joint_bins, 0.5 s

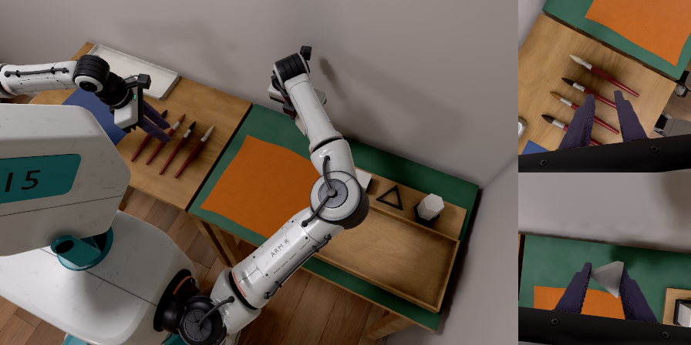R joints 115 32 -111 77 -79 78 -132, 606 -207 100, 26 -2 -97, -9 -100 -1, 43. L joints 113 47 -91 116 107 -79 14, 419 112 126, 17 -26 -95, -84 -54 0, 32. Torso joints 197. Base. Camera 29 -412 959, 39 25 -88, 41 -91 -8

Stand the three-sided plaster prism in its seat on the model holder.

140 149 116 143 121 139 185 66 128 128 128 128 128 128 128 64 129 128 128 128
